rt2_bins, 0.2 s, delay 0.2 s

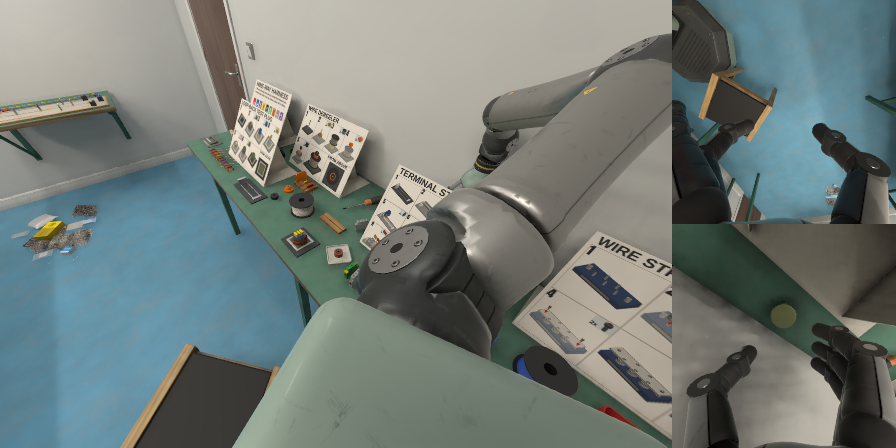R 0 -801 164, 2 -6 -100, 95 32 0, 63, tips 0 -41 145, 23 40 147, 0 40 147, -23 40 147. L 579 441 234, -1 -3 -100, 73 68 -3, 66, tips 0 42 141, 23 -102 129, 0 -42 143, -23 -102 129. Base. Head -63 43. Camera 90 -74 660, 33 -65 -69, -89 -46 0

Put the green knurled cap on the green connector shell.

0 128 128 106 128 128 128 126 128 128 128 128 128 128 128 128 128 128 128 128 128 128 128 128 128 128 122 128 128 128 128 128 128 128 128 128 128 128 128 128 128 128 128 128
